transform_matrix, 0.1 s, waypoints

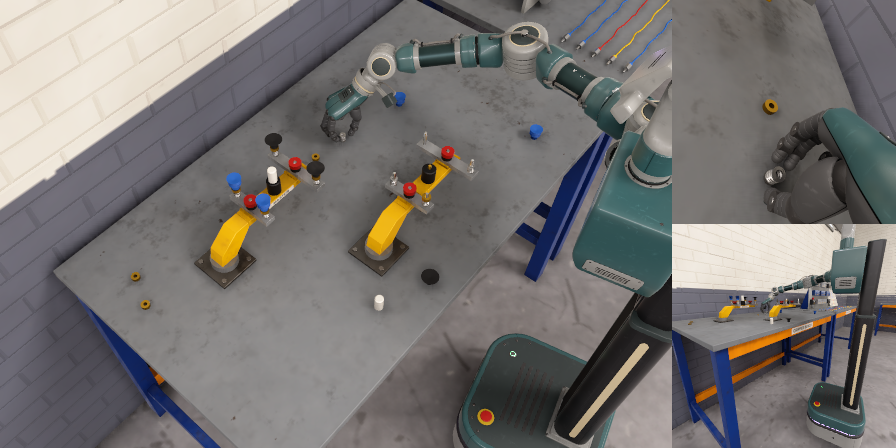R 722 -141 881, 0 0 -100, 69 72 0, 25, tips 15 27 125, 23 66 125, 6 67 125, -10 40 66, -21 39 59. Base. Camera 151 895 2155, 29 -50 -82, -88 -48 -2
matrix: -0.721 0.693 0.001 0.722 0.693 0.721 0.004 -0.141 0.002 0.004 -1.000 0.881; gripper: 0.025; thumb: 0.015 0.027 0.125; index: 0.023 0.066 0.125; middle: 0.006 0.067 0.125; ring: -0.010 0.040 0.066; little: -0.021 0.039 0.059
base: 0.000 0.000 0.000

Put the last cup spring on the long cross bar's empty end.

matrix: -0.721 0.693 0.002 0.722 0.693 0.721 0.004 -0.141 0.001 0.005 -1.000 0.882; gripper: 0.022; thumb: 0.015 0.030 0.125; index: 0.023 0.064 0.125; middle: 0.006 0.065 0.125; little: -0.021 0.039 0.060
